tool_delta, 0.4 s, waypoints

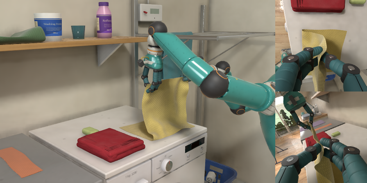R 213 248 1308, -87 14 -48, -44 23 87, 0, tips 0 -6 146, 12 6 147, -12 7 148. L 47 256 1153, -12 98 15, -65 -19 73, 0, tips 0 6 147, 12 -5 147, -12 -5 148. Camera 1317, 0 23 97, 100 0 0

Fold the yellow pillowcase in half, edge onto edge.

R517453485505502485500t500516492i500488494m500487494 L499464464495500500500t500483491i500511495m500514493
